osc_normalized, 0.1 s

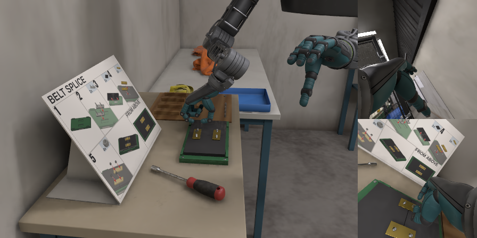R 488 -75 53, 0 1 -100, 68 -74 -1, 10, tips 17 29 106, 18 65 108, 6 43 74, -10 40 66. L 539 324 299, 79 22 -57, -55 -15 -82, 96, tips 15 12 123, 21 -106 124, 4 -106 125, -13 -107 122. Base. Camera 1045 698 479, -49 -78 -39, -84 54 -2

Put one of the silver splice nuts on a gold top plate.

[-0.002, -0.006, -0.015, -0.005, -0.004, 0.048, 0.78, 0.000, 0.000, 0.000, 0.000, 0.000, 0.000, 0.000, 0.000, 0.000, 0.000, 0.000, 0.000, 0.000, 0.000, 0.000, 0.000, 0.000, 0.000, -1.00, 0.000, 0.000, 0.000, 0.000, 0.000, 0.000, 0.000, 0.000, 0.000, 0.000, 0.000, 0.000, 0.000, 0.000, 0.000]
